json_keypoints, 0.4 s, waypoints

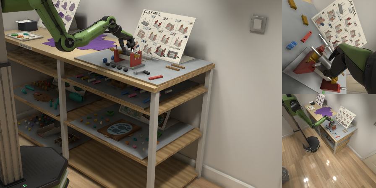R 593 -279 90, 11 -36 -93, 98 17 5, 22, tips 15 21 125, 15 73 125, 6 43 74, -10 40 66. Base. Camera -697 -1829 652, 62 69 -38, 75 -66 3
{"arm": {"points": [580.1, -236.0, 201.4, 572.2, -282.7, 89.1, 614.0, -275.5, 91.2], "thumb": [15.0, 20.9, 124.6], "index": [14.9, 73.3, 125.1], "middle": [6.5, 43.4, 74.0], "ring": [-9.9, 40.2, 65.9]}, "base": [0.0, 0.0, 0.000]}

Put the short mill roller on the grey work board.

{"arm": {"points": [580.4, -235.9, 200.6, 578.0, -281.9, 88.7, 608.8, -276.7, 90.3], "thumb": [14.7, 29.3, 124.7], "index": [15.0, 66.3, 125.2], "middle": [6.4, 43.5, 74.2], "ring": [-10.2, 40.4, 65.9]}}
